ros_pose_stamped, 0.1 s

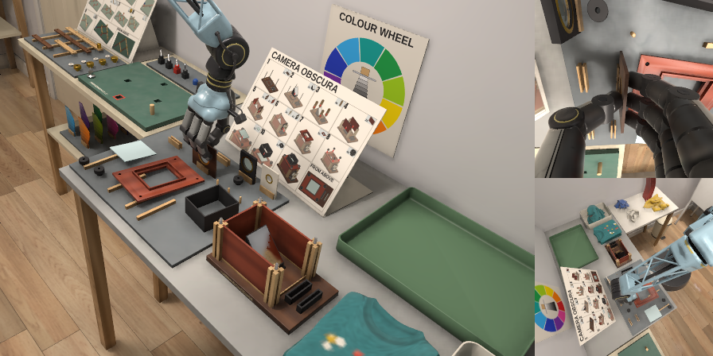R 744 50 90, -9 14 -99, -100 2 10, 0, tips 0 -13 176, 30 9 179, 0 10 178, -30 9 178. Camera 55 -749 768, 62 52 -59, 69 -72 10
pose: {position: {x: 0.7445, y: 0.0496, z: 0.0902}, orientation: {x: -0.697, y: 0.713, z: 0.082, w: 0.016}}
gripper: {position: 0.0000}
thumb: {thumb_x: 0.0000, thumb_y: -0.0128, thumb_z: 0.1758}
index: {index_x: 0.0303, index_y: 0.0089, index_z: 0.1787}
middle: {middle_x: 0.0000, middle_y: 0.0095, middle_z: 0.1780}
ring: {ring_x: -0.0303, ring_y: 0.0093, ring_z: 0.1782}

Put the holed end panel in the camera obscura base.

pose: {position: {x: 0.7446, y: 0.0497, z: 0.0970}, orientation: {x: -0.697, y: 0.712, z: 0.082, w: 0.016}}
thumb: {thumb_x: 0.0000, thumb_y: 0.0157, thumb_z: 0.1599}
index: {index_x: 0.0303, index_y: -0.0073, index_z: 0.1711}
middle: {middle_x: 0.0000, middle_y: -0.0035, middle_z: 0.1710}
ring: {ring_x: -0.0303, ring_y: -0.0076, ring_z: 0.1702}
